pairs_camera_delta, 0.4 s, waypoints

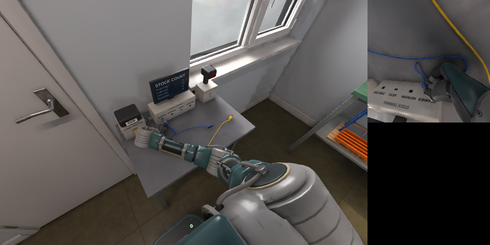R -105 7 797, 24 -67 70, -4 72 70, 0, tips 17 37 124, 17 54 126, 7 45 63, -10 43 56, -22 42 51. Base. Head -33 52. Camera 673, 0 -61 -79

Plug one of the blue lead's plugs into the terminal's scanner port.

position x=-2 y=-2 z=+4 rotation rx=+0.1 ry=-0.2 rz=-1.2 grip=+1 thumb thumb_x=+4 thumb_y=+28 thumb_z=-12 index index_x=+5 index_y=-27 index_z=-13 middle middle_x=+0 middle_y=-1 middle_z=+0 ring ring_x=+0 ring_y=+0 ring_z=+0 little little_x=+1 little_y=-1 little_z=+2 | base forward=+0 left=+0 turn_left=+0.0
